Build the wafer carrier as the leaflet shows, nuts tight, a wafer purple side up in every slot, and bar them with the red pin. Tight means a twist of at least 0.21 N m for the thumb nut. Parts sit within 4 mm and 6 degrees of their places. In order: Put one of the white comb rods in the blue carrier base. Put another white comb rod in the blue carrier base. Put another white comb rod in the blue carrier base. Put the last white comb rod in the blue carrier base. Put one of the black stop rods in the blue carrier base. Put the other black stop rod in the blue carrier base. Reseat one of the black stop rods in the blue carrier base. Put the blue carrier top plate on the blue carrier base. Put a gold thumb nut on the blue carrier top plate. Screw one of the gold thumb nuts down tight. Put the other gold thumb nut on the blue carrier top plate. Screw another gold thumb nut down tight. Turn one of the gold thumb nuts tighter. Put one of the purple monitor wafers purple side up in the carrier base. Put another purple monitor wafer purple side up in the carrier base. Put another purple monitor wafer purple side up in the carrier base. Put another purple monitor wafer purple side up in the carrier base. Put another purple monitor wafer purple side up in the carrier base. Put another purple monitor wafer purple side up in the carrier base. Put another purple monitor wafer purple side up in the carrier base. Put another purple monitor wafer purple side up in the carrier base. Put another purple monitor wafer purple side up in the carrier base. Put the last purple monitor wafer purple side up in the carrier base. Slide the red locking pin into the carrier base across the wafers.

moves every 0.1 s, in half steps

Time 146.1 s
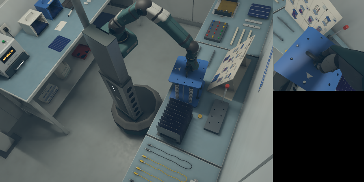C558 R532819478447580529570560462000t518550621i525556625m506546622e474710509

R499496501499502499500
R499496501499502499500
hold
R499498501500502500500
R499498501
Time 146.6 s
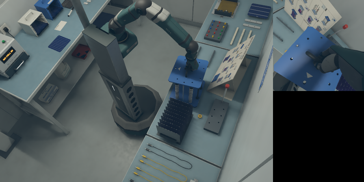C558 R531819478447580529570560461000t518550621i525556625m506546622e474710509

R497498500500502500500
hold
hold
hold
R501496501
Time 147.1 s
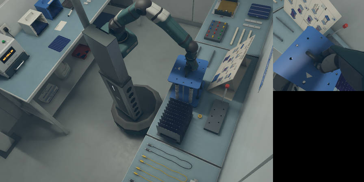C558 R531819478447580530569560461000t518550621i525555625m506546622e474710509

hold
hold
hold
R500498500
R500502500
R500504500
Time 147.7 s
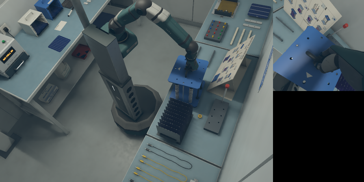C558 R531820478447580530569560461000t518550621i525555625m506546622e474710509

R500506500
R500506500m499494497
R499506499
R499504499
R500506500t500512494
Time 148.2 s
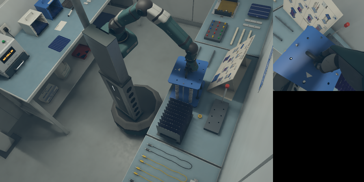C558 R531822478447580530569560461000t518550621i525555625m507546622e475711508

R500506500
R500504500
R500502500
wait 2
R499500501t500511495i497491497
Rt500504498i499496499m499498499
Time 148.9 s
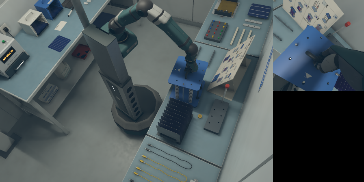C558 R531824478448580530569560461000t518550621i525555626m507546622e476712508

Rt500499500i500501500m500501500
Rt500497500i500503500m501503500
Rt500495500i500504499m501505500
Rt499497500i500502499
Rm501504501
Rt498496502m501508502
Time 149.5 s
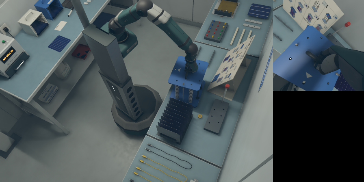C558 R531823478448580530569560461000t519548620i525560625m507549621e475712508

Rt497489503i499502500m501511503
R503498500t496479504i499510501m501516503
R505496497t497482502i499510500m499514502
R508496497t498487501i499507500
R510494495m499505501
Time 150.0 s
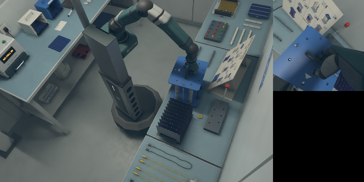C558 R532823477448580530569560461028t515526624i524570625m507568625e476712508

R514488493
R516480491m499501500
R521472489
R522466487
R519468488
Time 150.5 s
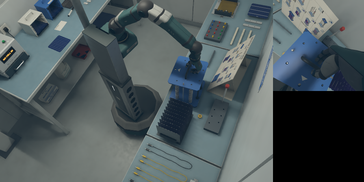C558 R537816475448580530570560460030t515524624i524570625m506569625e477713507

R512472492
R507482495
R503492500
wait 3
Rt500497501i500504501m500498499
Rt500488502i498514502m499486490
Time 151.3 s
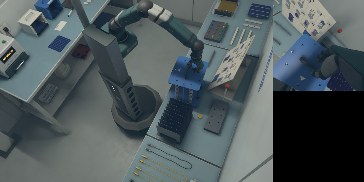C558 R538813474448580530569560461031t515524624i524571626m506569625e477713507

Rt500475501i496526501m499478474
Rt500470499i495529498m500478457
Rt500475497i494521496m501489463
Ri495510497m501499480
Rm501500492
